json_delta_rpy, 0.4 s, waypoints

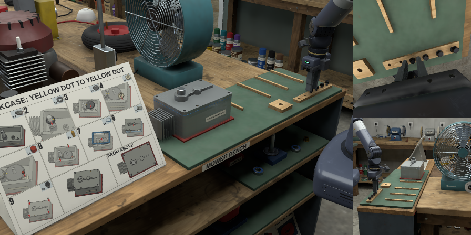R 348 -337 48, 0 0 -100, -23 -97 0, 24. Base. Camera -48 1046 653, 52 -71 -48, -81 -59 0

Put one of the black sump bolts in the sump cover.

{"arm": {"position": {"x": -0.1, "y": -0.5, "z": -3.1}}, "base": {"forward": 0.0, "left": 0.1, "turn_left": 0.0}}
